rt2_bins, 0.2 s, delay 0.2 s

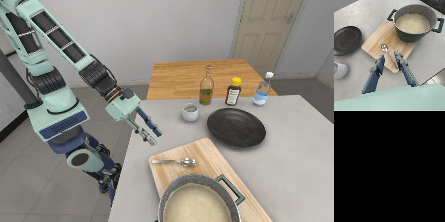R 204 -530 1097, 24 -64 -73, -91 -41 7, 36. Camera 8 -841 1511, 50 58 -64, 72 -69 -6

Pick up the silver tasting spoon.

0 129 119 101 140 129 149 189
